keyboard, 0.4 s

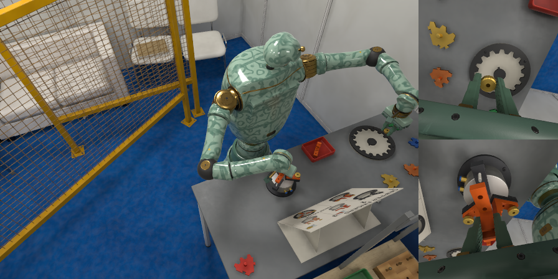R 285 1089 661, 25 91 34, -80 0 61, 20. L 792 1039 836, 0 100 1, -39 0 92, 25. Base. Camera 2093, -4 79 62, 100 5 0

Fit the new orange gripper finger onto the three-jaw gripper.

R> f16 x8 L> x11
